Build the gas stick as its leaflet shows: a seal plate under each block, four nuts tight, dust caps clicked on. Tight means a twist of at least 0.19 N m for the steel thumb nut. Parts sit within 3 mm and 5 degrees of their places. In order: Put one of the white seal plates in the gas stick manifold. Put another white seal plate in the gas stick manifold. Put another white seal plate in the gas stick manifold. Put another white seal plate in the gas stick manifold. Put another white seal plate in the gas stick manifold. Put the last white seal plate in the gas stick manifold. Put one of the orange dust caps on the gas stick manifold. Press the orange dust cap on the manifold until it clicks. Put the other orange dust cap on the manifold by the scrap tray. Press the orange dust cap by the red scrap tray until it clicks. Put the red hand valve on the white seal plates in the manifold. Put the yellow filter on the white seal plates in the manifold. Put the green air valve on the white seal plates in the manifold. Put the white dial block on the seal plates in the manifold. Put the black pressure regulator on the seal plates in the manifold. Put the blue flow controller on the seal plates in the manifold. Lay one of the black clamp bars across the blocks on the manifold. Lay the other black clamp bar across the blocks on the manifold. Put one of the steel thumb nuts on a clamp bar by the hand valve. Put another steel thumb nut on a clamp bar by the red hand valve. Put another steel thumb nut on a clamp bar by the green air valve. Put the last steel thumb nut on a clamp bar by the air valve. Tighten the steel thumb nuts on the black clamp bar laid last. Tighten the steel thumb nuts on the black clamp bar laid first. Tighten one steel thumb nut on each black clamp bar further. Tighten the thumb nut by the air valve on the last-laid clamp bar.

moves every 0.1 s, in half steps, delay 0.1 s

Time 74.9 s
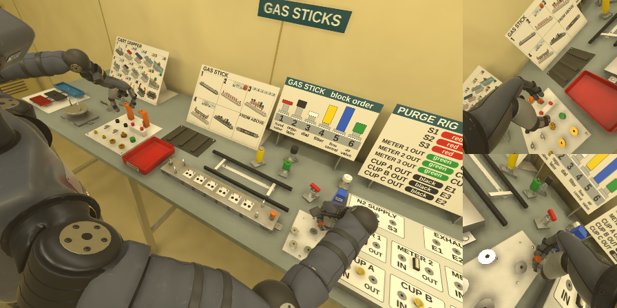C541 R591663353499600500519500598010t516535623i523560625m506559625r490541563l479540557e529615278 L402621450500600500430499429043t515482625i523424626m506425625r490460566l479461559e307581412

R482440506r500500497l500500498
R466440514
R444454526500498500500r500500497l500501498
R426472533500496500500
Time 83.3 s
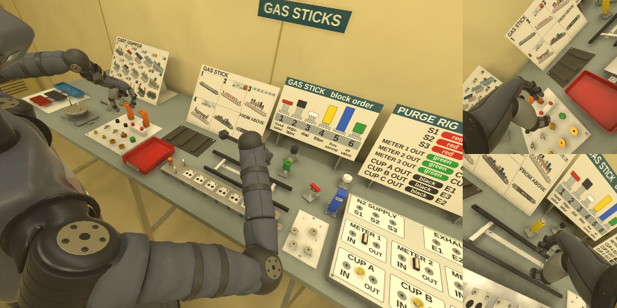C541 R538644394499600500555500583037t515521625i524573626m506573625r490541566l479539560e526620297 L402621450500600500430499429043t515482625i523424626m506425625r490460566l479461559e307581412

R607498483500520498500e512478495
R607498483500522500500
R607498483500522500500
R605498482500522498500
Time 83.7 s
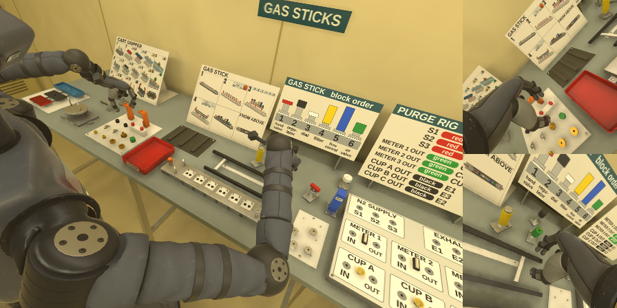C541 R562644391499600500568501573037t515521625i524573626m506573625r490541566l479539560e528615297 L402621450500600500430499429043t515482625i523424626m506425625r490460566l479461559e307581412

R605498482500520498500
R605498484500520498500
R596500484500520498500
R566510489500514498500
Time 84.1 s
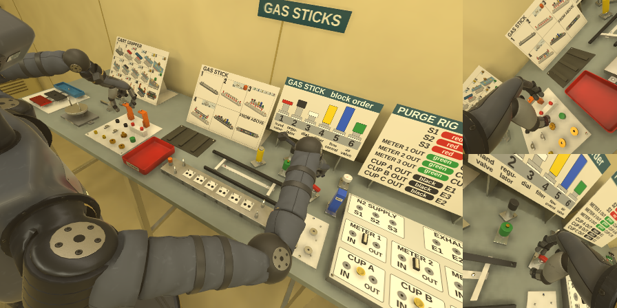C541 R585644387499600500578501562037t515521625i524573626m506573625r490541566l479539560e529610303 L402621450500600500430499429043t515482625i523424626m506425625r490460566l479461559e307581412

R536520494500508498500
R515514499
hold
hold
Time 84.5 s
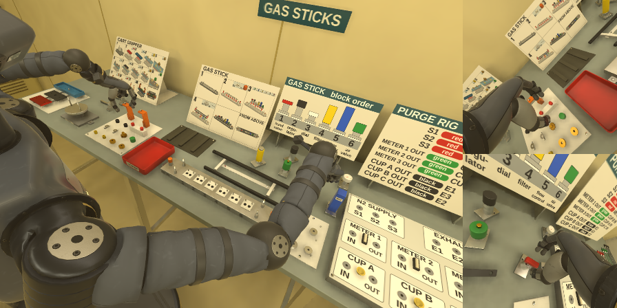C541 R592647386500600500582500558037t515521625i524573626m506573625r490541566l479539560e528609305 L402621450500600500430499429043t515482625i523424626m506425625r490460566l479461559e307581412

hold
R500516500
R500532500
R498540500
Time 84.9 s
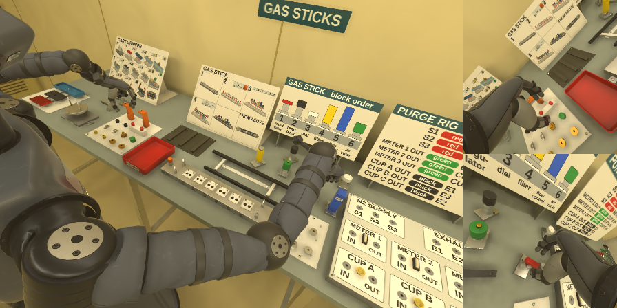C541 R592649386500600500582500558037t515521625i524573626m506573625r490541566l479539560e528611305 L402621450500600500430499429043t515482625i523424626m506425625r490460566l479461559e307581412

R498542500
R498538500
R500530500
R500518500
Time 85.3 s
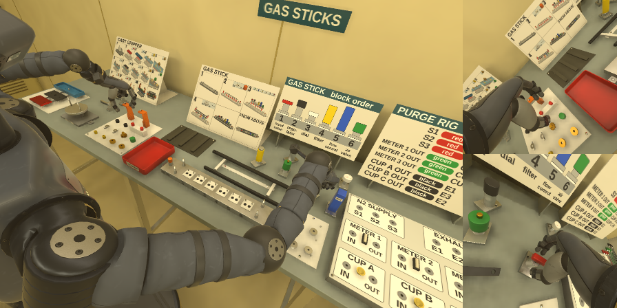C541 R592657386500600500582500558037t515521625i524573626m506573625r490541566l479539560e526614305 L402621450500600500430499429043t515482625i523424626m506425625r490460566l479461559e307581412

hold
hold
Rt500506500i500494500m500495500
Rt500514500i500487500m500488500
Ri500487500m500488500
